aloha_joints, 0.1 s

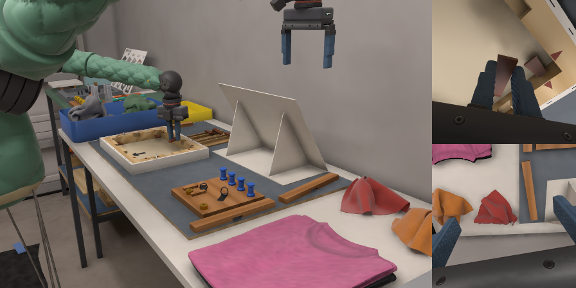R joints -26 127 26 107 120 -76 30, 704 -458 409, 0 0 -100, 0 100 0, 110. L joints 82 46 -96 108 -100 80 86, 741 184 82, 1 0 -100, 41 -91 0, 19. Torso joints 689. Base. Camera -107 -1094 530, 60 74 -30, 76 -64 -4
[1.434, 0.811, -1.672, 1.878, -1.737, 1.395, 1.505, 0.17, -0.459, 2.213, 0.453, 1.868, 2.090, -1.325, 0.525, 1.00, 0.689, 0.000, 0.000, 0.000]

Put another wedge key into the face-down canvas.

[1.429, 0.849, -1.690, 2.011, -1.759, 1.396, 1.290, 0.00, -0.459, 2.214, 0.453, 1.868, 2.090, -1.326, 0.525, 1.00, 0.689, 0.000, 0.000, 0.000]
